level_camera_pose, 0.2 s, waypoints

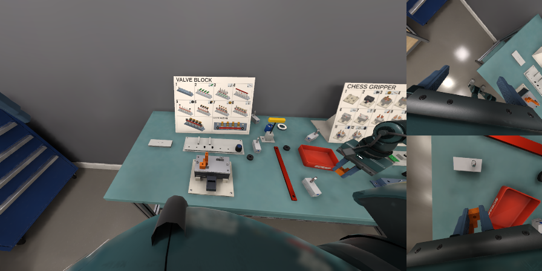R 523 461 267, 0 100 0, -37 0 93, 22. L -459 186 217, -13 97 22, 87 0 50, 110. Base. Head -10 45. Camera 1395, 0 71 71, 100 0 0
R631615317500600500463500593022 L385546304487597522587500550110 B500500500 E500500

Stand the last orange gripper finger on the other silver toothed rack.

R620612318500600500431500572000
